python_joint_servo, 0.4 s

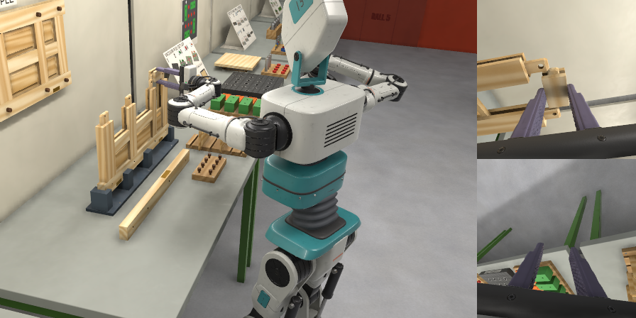R joints 128 96 -111 126 70 -92 32, 402 -488 212, 40 -27 -88, 14 96 -24, 47. L joints 88 7 -91 75 -1 -77 0, 746 30 340, 99 16 -2, 3 -3 100, 39. Torso joints 398. Base. Camera -750 1237 939, 59 -67 -45, -73 -68 6
right.servo_j([2.226, 1.678, -1.940, 2.199, 1.229, -1.612, 0.563])
right.gripper.move(0.047)
left.servo_j([1.528, 0.121, -1.594, 1.303, -0.018, -1.345, 0.002])
left.gripper.move(0.039)
torso.move(0.398)
base.move(0.000, 0.000, 0.000)

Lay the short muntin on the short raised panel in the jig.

right.servo_j([2.232, 1.674, -1.933, 2.196, 1.238, -1.621, 0.560])
left.servo_j([1.529, 0.115, -1.627, 1.294, 0.006, -1.344, -0.028])
left.gripper.move(0.029)
torso.move(0.393)
